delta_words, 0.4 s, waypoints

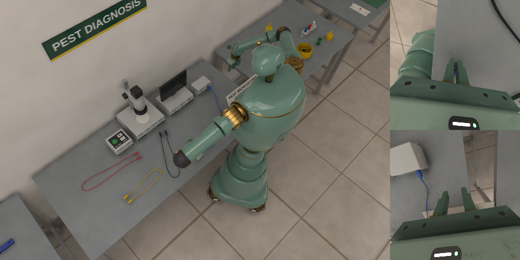R 259 1675 1531, -12 99 5, 73 5 68, 31. L 11 1801 897, 10 98 14, -72 -2 69, 7. Base. Camera 1854, 0 85 52, 100 0 0

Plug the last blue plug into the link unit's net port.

R left 50 up 22 near 87 tipnear 5 cw 1 tipleft 10 L left 23 up 77 away 90 tipaway 14 cw 24 tipleft 6 close 7 B500500500
